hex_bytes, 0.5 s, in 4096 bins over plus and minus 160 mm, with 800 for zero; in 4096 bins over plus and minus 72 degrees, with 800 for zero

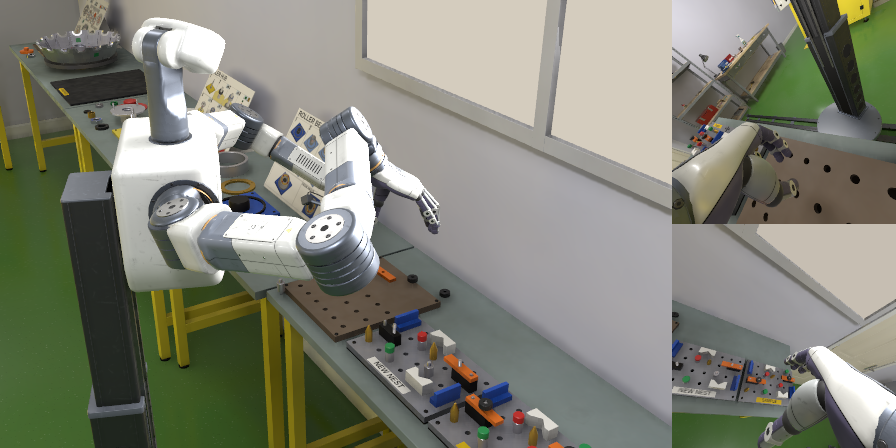R 114 672 1345, 0 100 0, 99 0 16, 96, tips 15 -12 123, 21 106 124, 4 106 125, -13 107 122, -28 104 102. L -19 1042 1799, -1 100 -5, 21 5 98, 31, tips 15 -24 125, 23 -70 125, 6 -70 125, -10 -40 66, -21 -39 60. Base. Camera 1126, 0 44 90, 100 1 0

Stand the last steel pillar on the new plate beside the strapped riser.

800800800800800800000800800800800800800800800800800800800800800800CF195881C7F2813A37AC2800800800800800800800800800800800800800800800800800800
